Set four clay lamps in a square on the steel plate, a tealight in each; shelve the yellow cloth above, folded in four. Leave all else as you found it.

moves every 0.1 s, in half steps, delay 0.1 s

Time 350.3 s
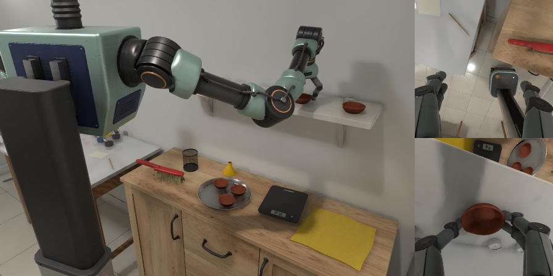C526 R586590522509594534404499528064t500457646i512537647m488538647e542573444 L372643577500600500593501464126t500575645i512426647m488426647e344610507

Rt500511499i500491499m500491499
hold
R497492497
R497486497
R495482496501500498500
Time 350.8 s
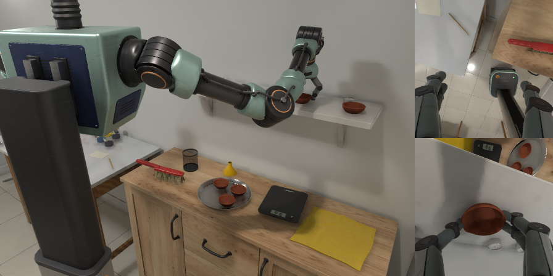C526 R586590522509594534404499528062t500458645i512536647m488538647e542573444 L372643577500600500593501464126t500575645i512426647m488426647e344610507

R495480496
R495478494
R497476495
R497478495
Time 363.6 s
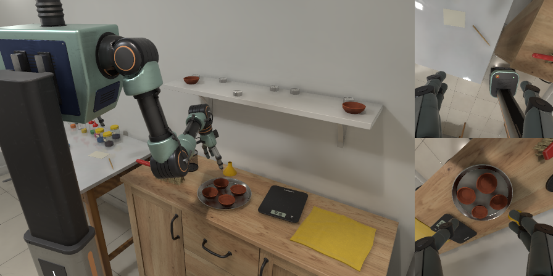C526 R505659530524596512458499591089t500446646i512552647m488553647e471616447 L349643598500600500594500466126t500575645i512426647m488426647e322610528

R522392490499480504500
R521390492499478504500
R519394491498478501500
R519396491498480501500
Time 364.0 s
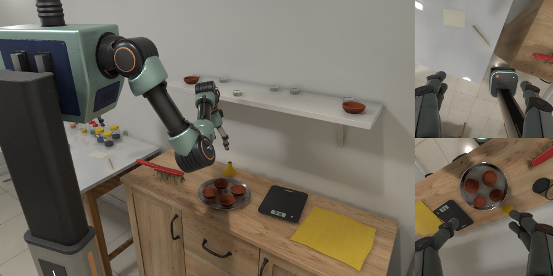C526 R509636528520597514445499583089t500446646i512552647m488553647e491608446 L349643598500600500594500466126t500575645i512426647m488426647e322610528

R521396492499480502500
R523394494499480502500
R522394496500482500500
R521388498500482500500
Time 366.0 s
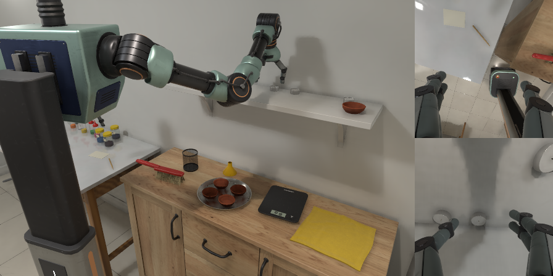C526 R563582557513595530410498544089t500446646i512552647m488553647e517571486 L349643598499600500594501466126t500575645i512426647m488426647e322610528

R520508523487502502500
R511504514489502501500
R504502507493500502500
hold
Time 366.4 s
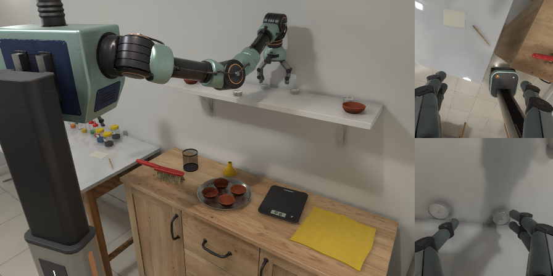C526 R568584562509597521411499545089t500446646i512552647m488553647e514562498 L349643598500600500594501466126t500575645i512426647m488426647e322610528

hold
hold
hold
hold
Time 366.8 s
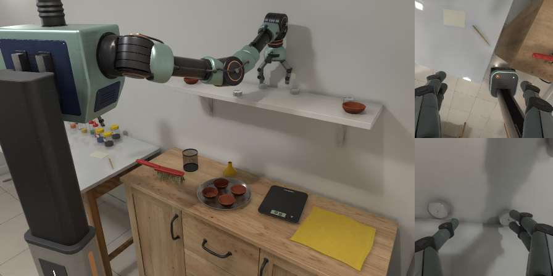C526 R569584563509598519410499545089t500446646i512552647m488553647e513561499 L349643598500600500594501466126t500575645i512426647m488426647e322610528

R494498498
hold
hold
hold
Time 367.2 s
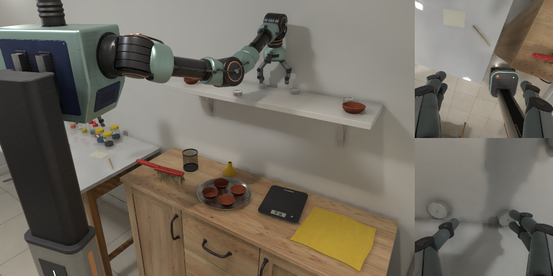C526 R568584563509598519410499545089t500446646i512552647m488553647e513561499 L349643598500600500594501466126t500575645i512426647m488426647e322610528

R488498505501500498500t500506500i500497500m500496500
R477496516t500513500i500489500m500489500
R465496525502502499500i500489500m500489500
R462494529502502499500t500498500i500501500m500501500
R465498527503500497500t500499500i500499500m500499500
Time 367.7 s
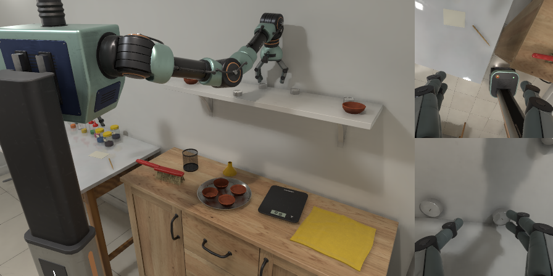C526 R565584566510597520411499545072t500456646i512545647m488545647e512562501 L349643598500600500594501466126t500575645i512426647m488426647e322610528

R470498523t500495500i500497500m500497500
R478498517t500502500i500496500m500496500
R485496510502500501500t500504500i500495500m500495500
R491498504
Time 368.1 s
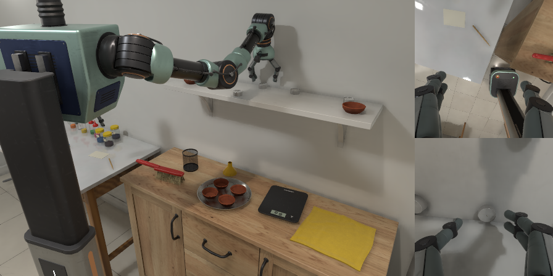C526 R559584571511597521411500545073t500453646i512543647m488543647e508564504 L349643598500600500594500466126t500575645i512426647m488426647e322610528

Rt500504500m500497500
R497498497t500502500i500498500
Rt500506499i500495499m500495499
Rt500502500i500498500m500499500
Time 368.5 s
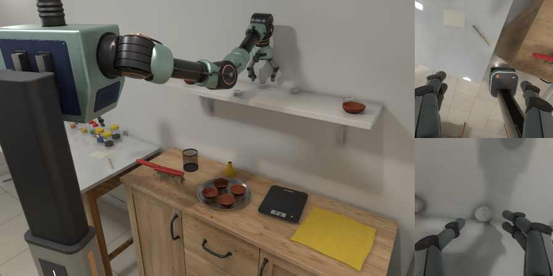C526 R558584572511597522411500545065t500458646i512540647m488540647e508564504 L349643598500600500594500466126t500575645i512426647m488426647e322610528

R498508499i500501500
R499518502i500502500m500502500
R499524502t500499500
R499524502
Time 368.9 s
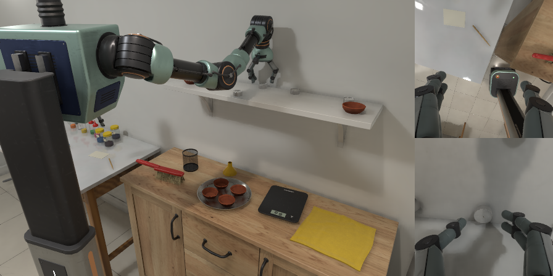C526 R558586573511597522411500545062t500460646i512539647m488539647e508565504 L349643598500600500594500466126t500575645i512426647m488426647e322610528

R499522502
R498516499
hold
hold
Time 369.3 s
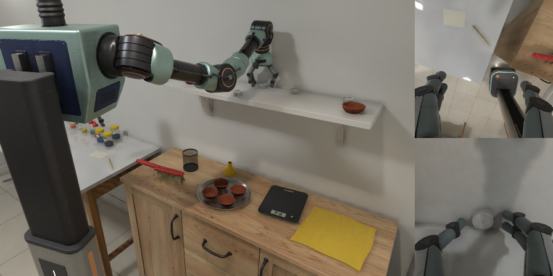C526 R558591573511597522411500545063t500459646i512539646m488540646e507567504 L349643598500600500594500466126t500575645i512426647m488426647e322610528

hold
R499498498
hold
Rt500505500i500495500m500495500
hold
Rt500505500m500495500
Rt500505500i500495500m500495500
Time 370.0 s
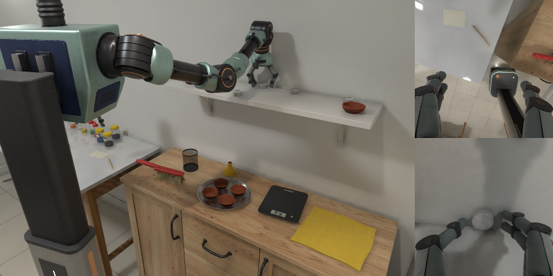C526 R558591573511597522411500545058t500462646i512537646m488537647e507567504 L349643598500600500594500466126t500575645i512426647m488426647e322610528

Rt500505500i500495500m500495500
Rt500505500i500495500m500495500
Rt500505500i500495500m500495500
Rt500505500i500495500m500495500
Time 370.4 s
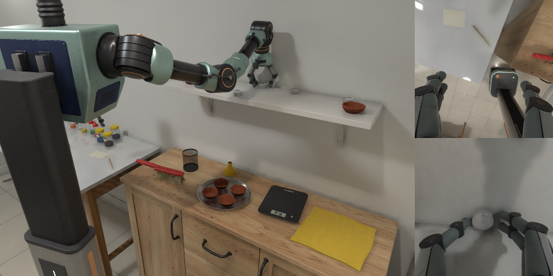C526 R558591573511597522411500545047t500468646i512532647m488532647e507567504 L349643598500600500594500466126t500575645i512426647m488426647e322610528

Rt500506500i500495500m500495500
Rt500506500i500495500m500495500
Rt500506500i500495500m500495500
Rt500506500i500495500m500495500
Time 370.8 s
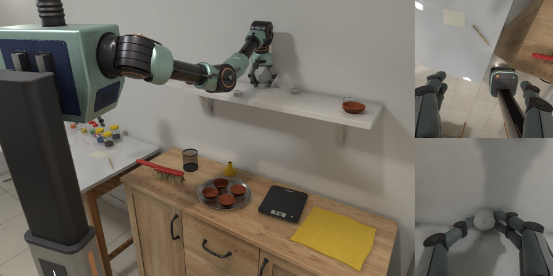C526 R558591573511597522411500545035t500474646i512527646m488526647e507567504 L349643598500600500594500466126t500575645i512426647m488426647e322610528

Rt500501500i500499500m500499500
Rt500504498i500498499m500498499
Rt500506498i500496499m500496499
hold
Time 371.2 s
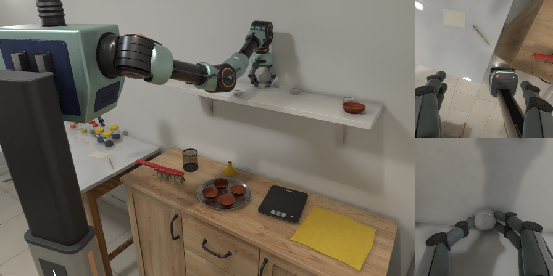C526 R558591573511597522411500545032t500476646i512526647m488525647e507567504 L349643598500600500594500466126t500575645i512426647m488426647e322610528

Rt500506498i500495499m500495499
hold
hold
R497494497
R497490495
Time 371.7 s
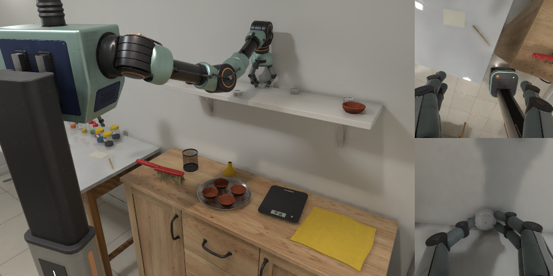C526 R558591573511597522411500545031t500477645i512526647m488525647e507567504 L349643598500600500594500466126t500575645i512426647m488426647e322610528

R495486494
R495484494
R493482494
R494480492
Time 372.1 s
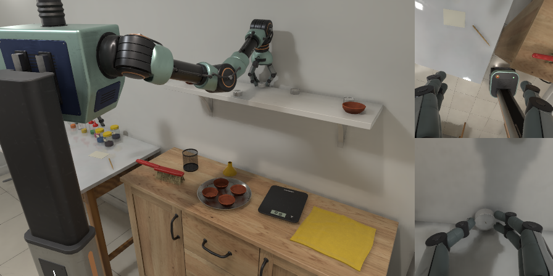C526 R558589573511597522411500545031t500477645i512526647m488525647e508567504 L349643598500600500594500466126t500575645i512426647m488426647e322610528

R496480493
R497482495
R497488495
R497494497
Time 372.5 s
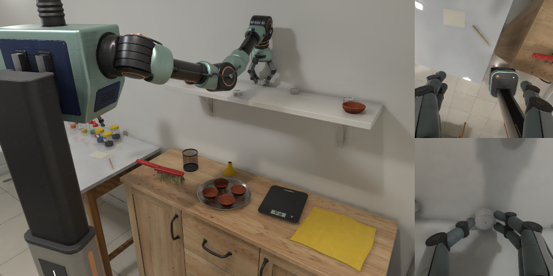C526 R557585572511597522411500545031t500477645i512526647m488525647e508566504 L349643598500600500594500466126t500575645i512426647m488426647e322610528

hold
hold
R496496491505498497500
R494494484509496496500
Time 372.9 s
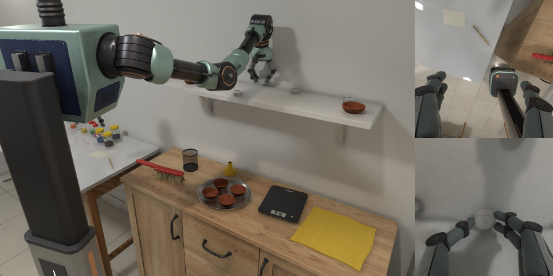C526 R557585572511597522411500545031t500477645i512526647m488525647e508565504 L349643598500600500594500466126t500575645i512426647m488426647e322610528

R489490472514494496500
R482486461516492494500
R468482445517492492500
R455478433517492492500
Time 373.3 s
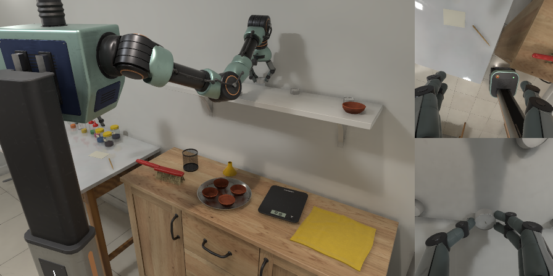C526 R555583567514594532409499541031t500477645i512525647m488525647e511572495 L349643598500600500594500466126t500575645i512426647m488426647e322610528

R443474425512492495500
R435476423506492500500
R432480426499496502500
R431484430495498503500
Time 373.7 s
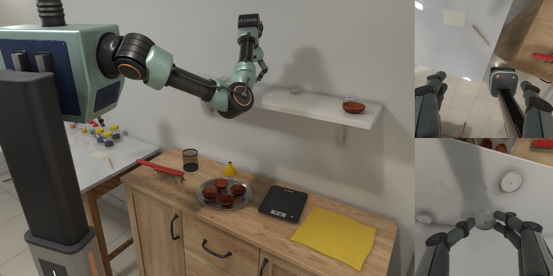C526 R543579552515591540407500536031t500477645i512525647m488524647e518577473 L349643598500600500594500466126t500575645i512426647m488426647e322610528

R429488431492500506500
R429492431490502507500
R425504430485504508500
R427520437483504508500
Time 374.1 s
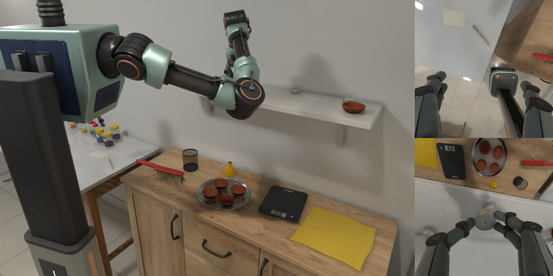C526 R529577539513593534407500537031t500477645i512525647m488524647e524570456 L349643598500600500594500466126t500575645i512426647m488426647e322610528

R434542447483504508500
R449562460485506508500
R469582476488506507500
R484594489490504505500
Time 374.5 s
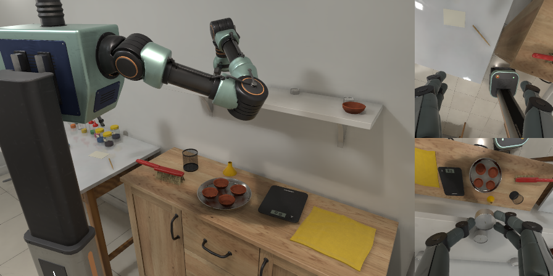C526 R517587529510597523408500540031t500477645i512525647m488524647e525567448 L349643598500600500594500466126t500575645i512426647m488426647e322610528

R494598498494504505500
R496600501
R500596500500502500500
R506594502
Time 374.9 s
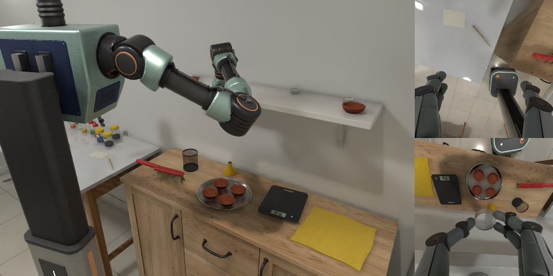C526 R516608529508598520409499542031t500477645i512525647m488524647e520578445 L349643598500600500594500466126t500575645i512426647m488426647e322610528

R512594501501502498500
R513594504
R516594503502502499500
R516594503505502497500
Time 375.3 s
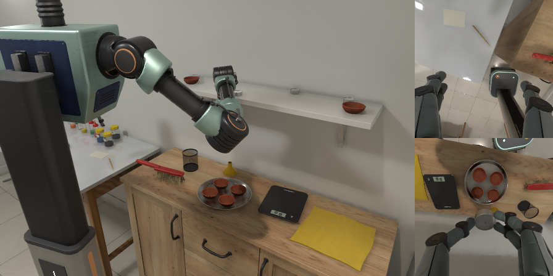C526 R518628530508598520410499543031t500477645i512525647m488524647e511590442 L349643598500600500594501466126t500575645i512426647m488426647e322610528

R515596505
R513596506505502497500
R515596506
R519594506505502497500
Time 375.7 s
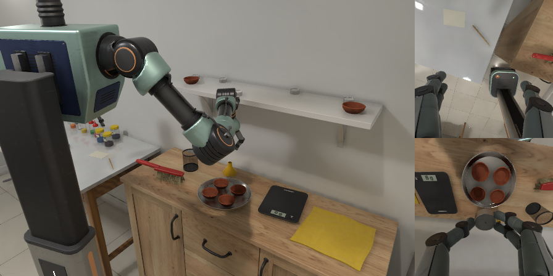C526 R522648531510597522410499544031t500477645i512525647m488524647e502599441 L349643598500600500594501466126t500575645i512426647m488426647e322610528

R522594509
R524590509
R522582509
R522576509
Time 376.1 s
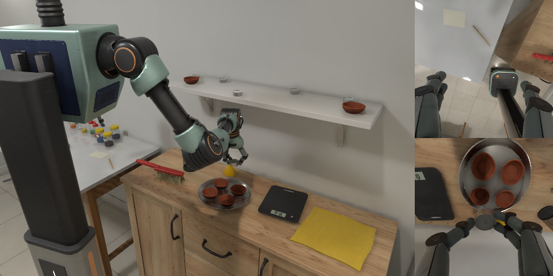C526 R526668533510597523410499545031t500477645i512525647m488524647e494606445 L349643598500600500594501466126t500575645i512426647m488426647e322610528

R521568508
R518564509498500499500
R513558506
R505550504
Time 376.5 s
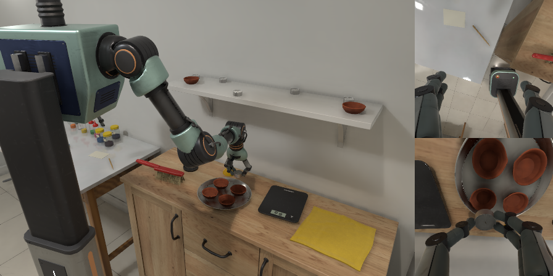C526 R531682536510597523410499544031t500477645i512525647m488524647e489609452 L349643598500600500594500466126t500575645i512426647m488426647e322610528

R502542501
R500532500
R499524498
R497520497
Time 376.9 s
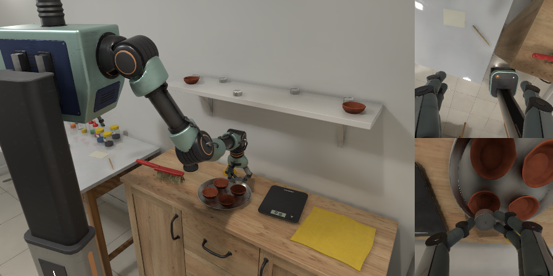C526 R531691536510597522410499544031t500477645i512525647m488524647e487610457 L349643598500600500594500466126t500575645i512426647m488426647e322610528

R499510498
hold
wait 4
R502496501
hold
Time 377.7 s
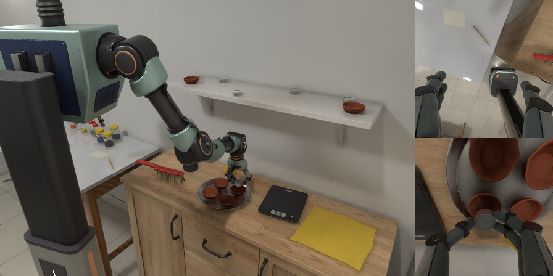C526 R531693536510597523410499545031t500477645i512525647m488524647e486611458 L349643598500600500594500466126t500575645i512426647m488426647e322610528

hold
Rt500505499m500494498
R499498498
R499500498
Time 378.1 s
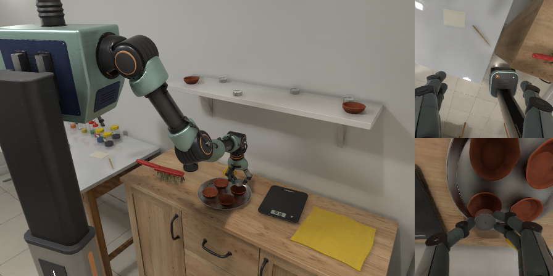C526 R532693536510597523410499545031t500477645i512525647m488524647e486611459 L349643598500600500594500466126t500575645i512426647m488426647e322610528

R497506495
R495514494
R495518494
R495518496
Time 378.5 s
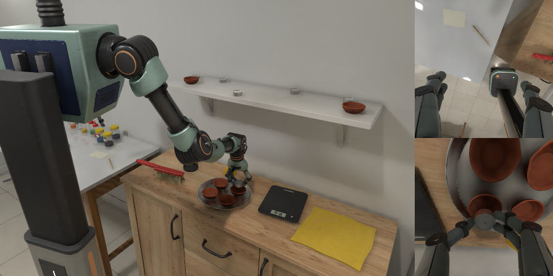C526 R531694536510597522410499545031t500476646i512525646m488524646e486611459 L349643598500600500594500466126t500575645i512426647m488426647e322610528

R497516497
R499512498
R499510498
R498508499
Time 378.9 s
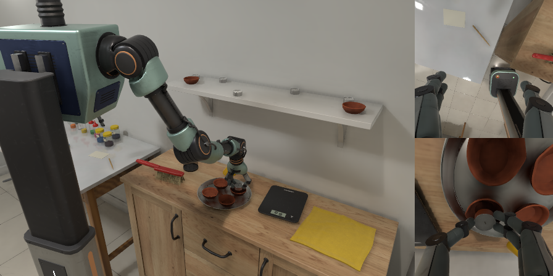C526 R531698535510597523410499544031t500476646i512525646m488524646e485611460 L349643598500600500594500466126t500575645i512426647m488426647e322610528

hold
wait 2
R499498498t500503499i500498499m500498499
R499500498t500499500i500499500m500499500
Rt500498500i500502500m500502500
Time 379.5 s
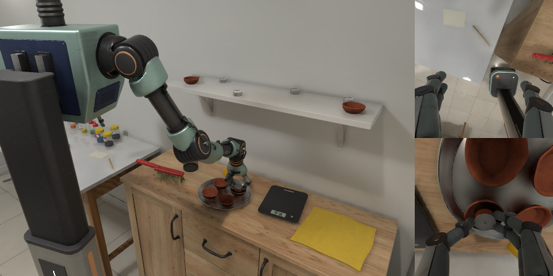C526 R531699535510597523410499545031t500476646i512525646m488524646e485611461 L349643598500600500594500466126t500575645i512426647m488426647e322610528

Rt500497500i500503500m500503500
Rt500497500i500505500m500504500
Rt500494500i500506500m500505500
Rt500493500i500507500m500503500
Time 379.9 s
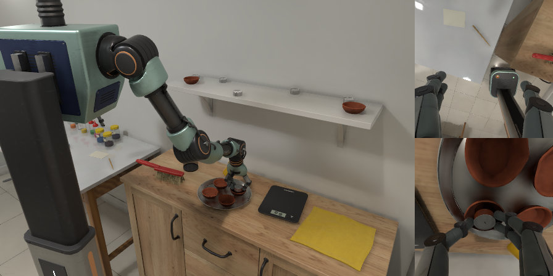C526 R531700535510597523410499545035t500474645i512526646m488526646e485611461 L349643598500600500594500466126t500575645i512426647m488426647e322610528

Rt500493500i500508501
Rt500493500i500508501
R499490498i500508501
R499476498t500493501i500509501
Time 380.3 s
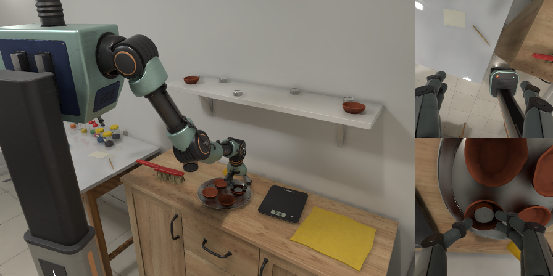C526 R531699535510597523410499545040t500471645i512528646m488529646e485611461 L349643598500600500594500466126t500575645i512426647m488426647e322610528

R499456498t500498501i500504501
R495438494t500502500i500497500
R486422492500496500500i500495500
R476408489500492500500t500503500
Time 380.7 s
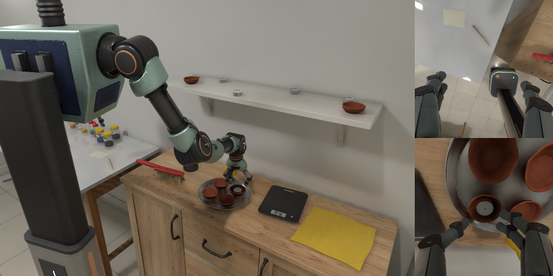C526 R530692535511597523410499545049t500466646i512535647m488529646e486611457 L349643598500600500594500466126t500575645i512426647m488426647e322610528

R468402488500488500500
R464400489500488500500
R464398489498488501500i500499500
R462398493498488501500
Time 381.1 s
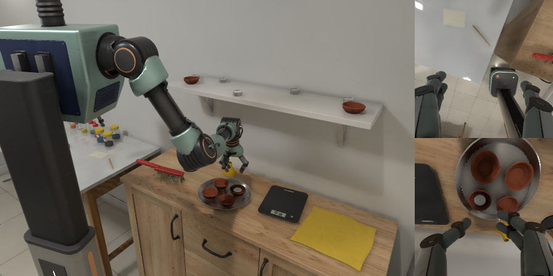C526 R525673533510597523408500538044t500469645i512531647m488529646e490608446 L349643598500600500594500466126t500575645i512426647m488426647e322610528

R466394496498488501500
R467394499498486501500
R471392500499486502500
R475392499499488502500
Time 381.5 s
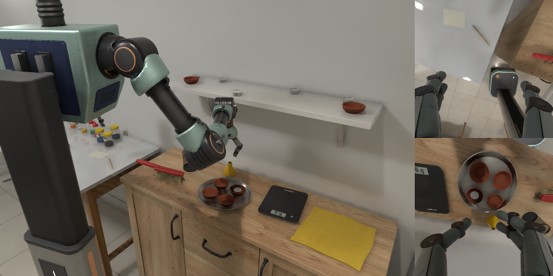C526 R518652532507597523405500530043t500469645i512530647m488529646e496604442 L349643598500600500594500466126t500575645i512426647m488426647e322610528

R478392496499488502500
R478388496500488500500
R476388497500488500500
R473390498500488500500
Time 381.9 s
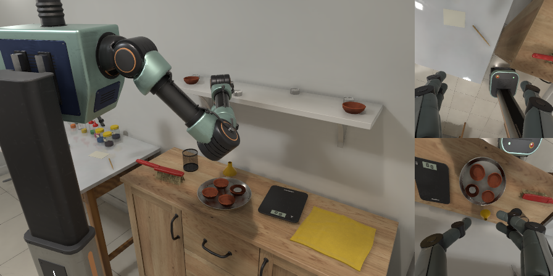C526 R513630532505597523402500522043t500469645i512530647m488529646e507595443 L349643598500600500594500466126t500575645i512426647m488426647e322610528

R475392499502488501500
R479394500504488501500
R482396503506490500500
R485396508510490501500
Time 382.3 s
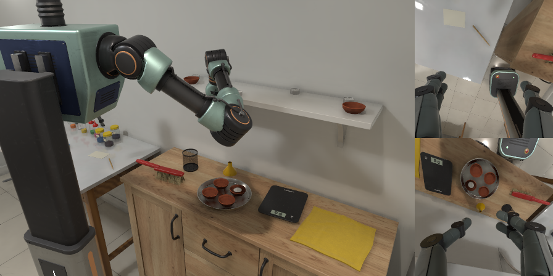C526 R508608532503597525401500514043t500469645i512530647m488529646e515586447 L349643598500600500594500466126t500575645i512426647m488426647e322610528

R489396517515490500500
R495400530519490499500
R504416551525492499500
R516434573530494498500
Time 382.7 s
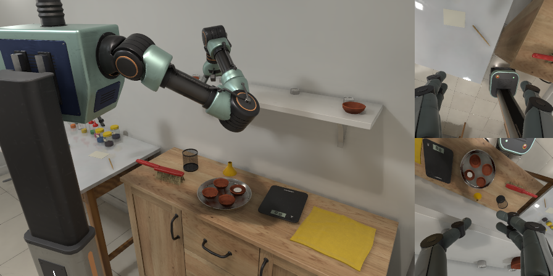C526 R506587536502594534400500507043t500469645i512530647m488529646e520578454 L349643598500600500594501466126t500575645i512426647m488426647e322610528

R524458588528498498500
R530474596523502499500
R532488597517506499500
R533494601515510498500
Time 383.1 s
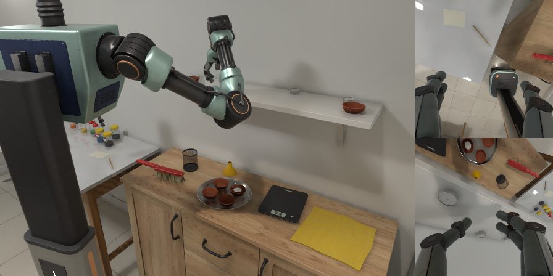C526 R511577554501586550400499504043t500469645i512530647m488529646e515584470 L349643598499600500594501466126t500575645i512426647m488426647e322610528

R531500601509514498500
R525506601501518498500
R518514601492522500500
R511518599485524500500
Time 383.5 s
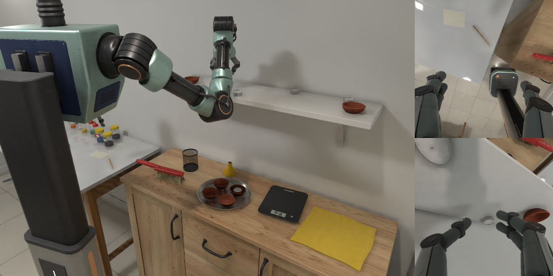C526 R517577575506583555401498512043t500469645i512530647m488529646e502588492 L349643598499600500594501466126t500575645i512426647m488426647e322610528

R502518584480524503500
R495514565476524503500
R493512544476522503500
R492510533478520504500
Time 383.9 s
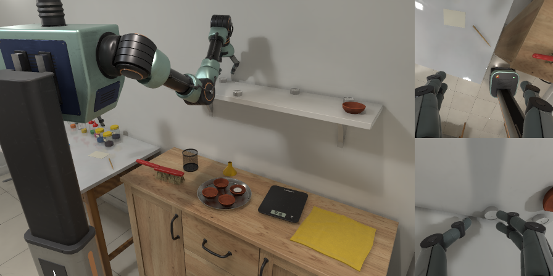C526 R519580593511590542404499528043t500469645i512530647m488529646e488579513 L349644599500600500594500466126t500575645i512426647m488426647e322610528

R493510525482516505500
R492506519484514506500
R494504513486512506500
R493502510488510505500
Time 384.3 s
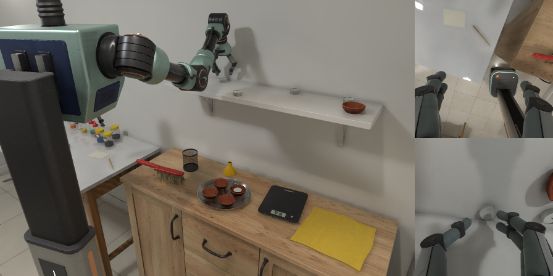C526 R517583599511596527408500539043t500469645i512530647m488529646e484569521 L349643598500600500594500466126t500575645i512426647m488426647e322610528

R494502505493506504500
R496502501495504503500
R498500499498502501500
R499500498
